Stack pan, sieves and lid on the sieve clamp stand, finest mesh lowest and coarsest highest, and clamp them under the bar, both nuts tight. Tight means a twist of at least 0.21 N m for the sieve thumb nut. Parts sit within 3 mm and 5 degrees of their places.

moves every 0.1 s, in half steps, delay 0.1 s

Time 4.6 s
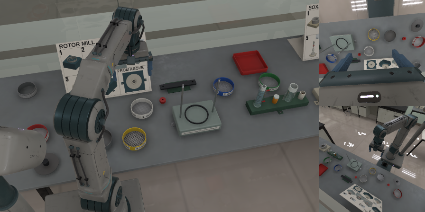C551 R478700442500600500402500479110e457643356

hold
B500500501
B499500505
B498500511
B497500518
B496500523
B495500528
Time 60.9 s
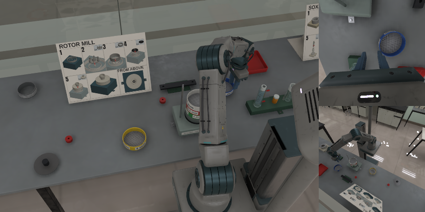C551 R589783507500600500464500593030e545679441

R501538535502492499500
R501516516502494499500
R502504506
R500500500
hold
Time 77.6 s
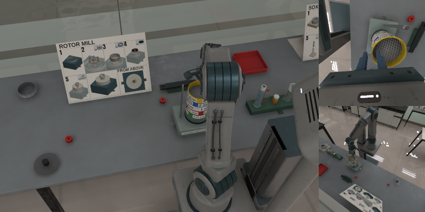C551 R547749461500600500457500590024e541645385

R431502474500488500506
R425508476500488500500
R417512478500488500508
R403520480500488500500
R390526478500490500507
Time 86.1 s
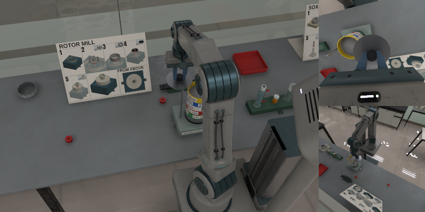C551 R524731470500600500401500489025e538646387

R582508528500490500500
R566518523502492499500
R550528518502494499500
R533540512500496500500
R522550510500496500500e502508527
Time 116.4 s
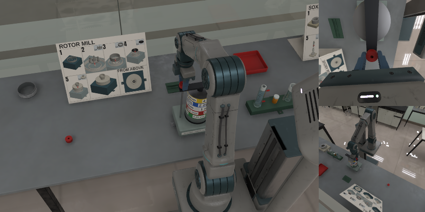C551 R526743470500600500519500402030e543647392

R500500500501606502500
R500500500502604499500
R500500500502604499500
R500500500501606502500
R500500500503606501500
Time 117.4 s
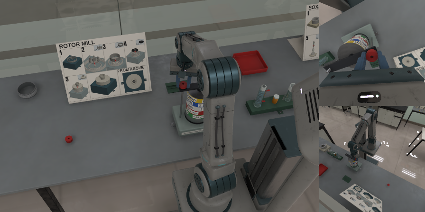C551 R525743470500600500405500530030e540647391

R500500500501606502500
R500500500501606502500
R500500500501606502500
R500500500501606502500
R500500500501604502500
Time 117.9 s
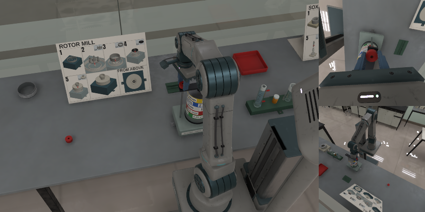C551 R525743470500600500464500593030e539647391

R500500500501604502500
R500500500500606500500
R500500500500606500500
R500500500500606500500
R500500500500606500500
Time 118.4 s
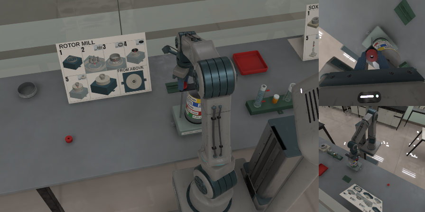C551 R525743470500600500558500582030e537647391

R500500500500598500500
R500500500500560500500
R500500500500522500500
hold
hold
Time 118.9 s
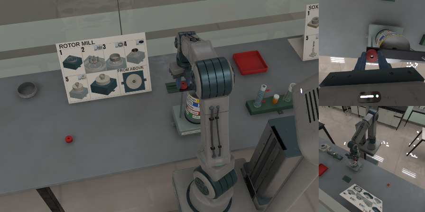C551 R525743470500600501593500537030e535647390

R500500500500456500514e511500503
R500500500500412500510
R500500500500396500500
R500500500500396500500
R500500500500396500500
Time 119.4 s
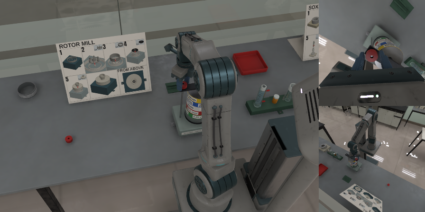C551 R525743470500600501555499584040e537647391

R500500500500396500500
R500500500500396500500
R500500500500396500500
R500500500500394500500
R500500500499396498500
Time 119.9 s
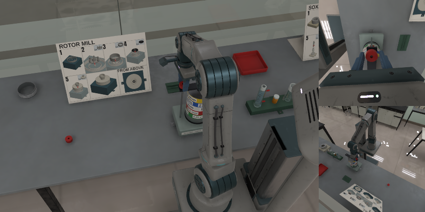C551 R525743470500600501461499592040e538647391

R500500500499396498500
R500500500500396500500
R500500500500396500500
R502500499500396500500
R500500500500394500500e511500503
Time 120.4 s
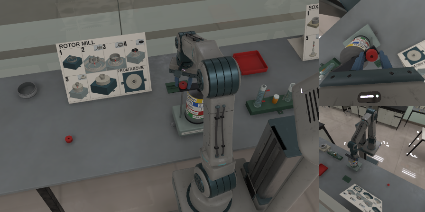C551 R526743470500600500402500519040e539647391

R500500500500394500500
R502500499499396498500
R500500500499396498500
R498500501500396500500
R500500500500396500500
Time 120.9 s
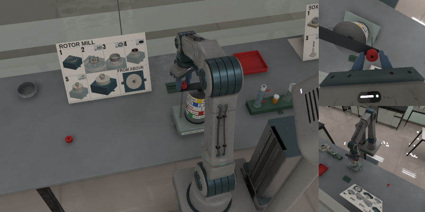C551 R526743470500600500437500422040e541647392

R500500500500396500500
R500500500500396500500
R500500500500394500500
R500500500500396500500
R500500500500396500500
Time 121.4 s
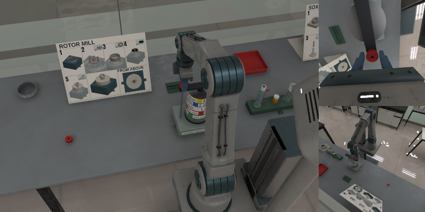C551 R526743470500600500530500404040e542647392

R500500500500396500500
R502500499500396500500e513500500
R500498500502394499500
R502500499502396499500
R497500499500410500500
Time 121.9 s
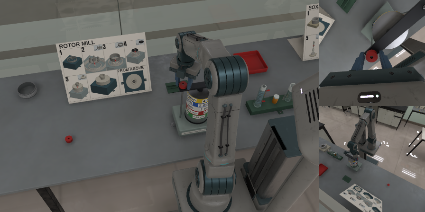C551 R526743470500600501596500471040e544647392

R500500500500482500500
R501500502500560500483
R500500500500598500500
R500500500500606500500
R500500500500606500500
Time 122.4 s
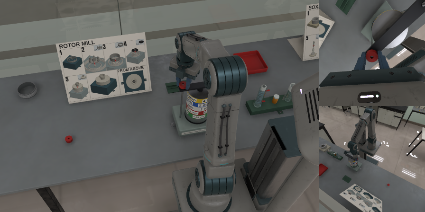C551 R526743470500600501581500442031e544647392

R500500500500604500500
R500500500500604500500
R500500500501606502500
R498500501501606502500
R498500501500604500500
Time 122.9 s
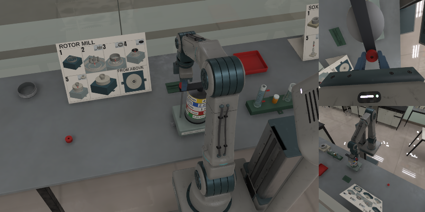C551 R526743470500600500496500400031e542647392

R499500503500604500500
R499500503501606502500
R499500503503606501500e502498499
R499500503500604500500
R499500503501604502500
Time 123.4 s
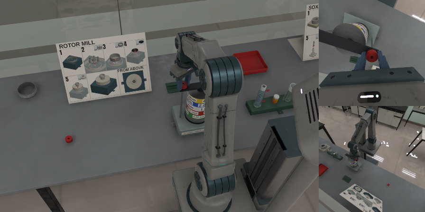C551 R526743470500600500415500448031e541647392

R501500504502604499500
R501500504502606499500
R501500504503606501500
R501500504500604500500
R501500504500604500500
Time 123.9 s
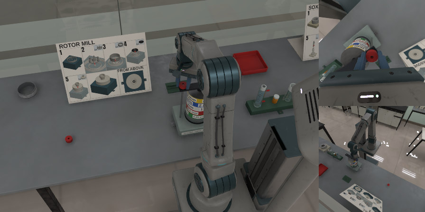C551 R525744470500600500414500550031e539647392

R501500504502606499500
R503500503502606499500
R503500503502604499500
R503500501502604499500
R503500501500606500500
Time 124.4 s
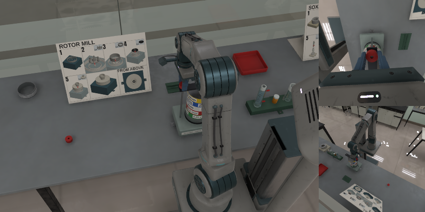C551 R525744470500600500484500599031e538647391

R503500501500606500500e502500499
R503500501500604500500
R503500501500604500500
R502500499500606500500
R502500499500598500500
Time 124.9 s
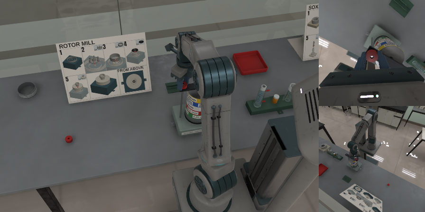C551 R525744470500600500580500560031e537647391

R502500499500562500500
hold
hold
hold
R502500499500456500514
